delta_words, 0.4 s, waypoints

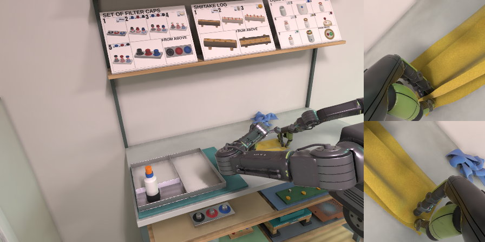R 502 682 1101, -3 100 4, -48 -5 87, 9, tips 15 34 125, 24 50 125, 6 66 126, -10 40 67, -22 39 60. L 300 683 1046, -1 100 5, 21 6 -98, 4, tips 15 -32 124, 23 -50 125, 6 -53 124, -10 -40 65, -21 -39 58. Base. Camera 699, -4 41 91, 100 9 0

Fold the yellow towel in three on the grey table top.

R right 1 down 5 tipaway 0 close 9t505534483i495483492m499482493r500500496l501500497 L left 1 down 4 tipaway 0 close 4t505466483i495517492m499514492r500500496l501499497 B500500500
